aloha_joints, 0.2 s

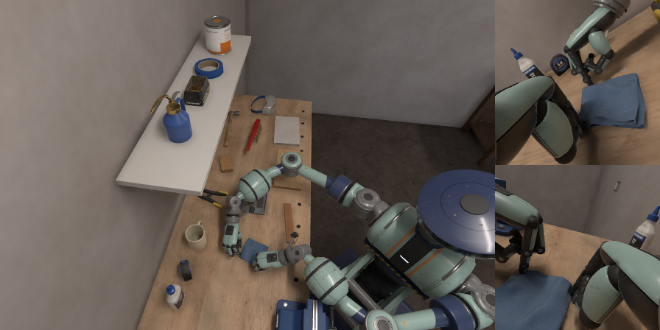R joints 87 79 -93 83 142 -53 -45, 542 -420 15, 2 44 -90, 81 52 27, 0, tips 21 44 80, 17 48 124, 6 44 75, -10 40 66. L joints 87 -20 -90 71 42 -66 68, 497 -330 13, 17 -14 -98, -81 54 -22, 0, tips 21 -44 80, 17 -48 125, 6 -43 75, -10 -40 66. Torso joints 291. Camera 784 -28 1144, -38 -52 -76, -81 59 0
[1.516, -0.354, -1.565, 1.244, 0.724, -1.147, 1.190, 0.00, 0.021, -0.044, 0.080, 0.017, -0.048, 0.125, 0.006, -0.043, 0.075, -0.010, -0.040, 0.066, 1.518, 1.379, -1.621, 1.444, 2.479, -0.921, -0.793, 0.00, 0.021, 0.044, 0.080, 0.017, 0.048, 0.124, 0.006, 0.044, 0.075, -0.010, 0.040, 0.066, 0.291]

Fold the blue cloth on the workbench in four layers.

[1.506, -0.360, -1.574, 1.228, 0.726, -1.141, 1.186, 0.00, 0.021, -0.044, 0.080, 0.016, -0.055, 0.126, 0.006, -0.043, 0.074, -0.010, -0.040, 0.066, 1.509, 1.378, -1.622, 1.445, 2.485, -0.915, -0.800, 0.01, 0.022, 0.044, 0.080, 0.017, 0.048, 0.125, 0.006, 0.043, 0.075, -0.010, 0.040, 0.067, 0.291]
